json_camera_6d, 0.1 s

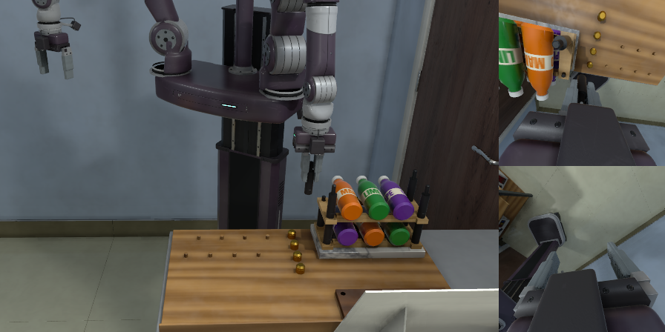R -601 -293 1522, -3 90 44, -89 -23 40, 94. L 151 24 1215, -5 90 44, -100 -1 -8, 19. Base. Camera 752, 4 -90 -44
{"right": {"position": [-0.601, -0.293, 1.522], "rotation": [-0.458, 0.380, -0.804, -0.889, -0.230, 0.397], "gripper": 0.094}, "left": {"position": [0.151, 0.024, 1.215], "rotation": [0.068, 0.441, -0.895, -0.997, -0.012, -0.082], "gripper": 0.019}, "base": [0.000, 0.000, 0.000]}

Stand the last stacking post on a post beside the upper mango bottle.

{"right": {"position": [-0.601, -0.293, 1.522], "rotation": [-0.457, 0.380, -0.804, -0.888, -0.232, 0.396], "gripper": 0.094}, "left": {"position": [0.185, 0.012, 1.222], "rotation": [0.068, 0.447, -0.892, -0.997, 0.000, -0.076], "gripper": 0.000}, "base": [0.000, 0.000, 0.000]}
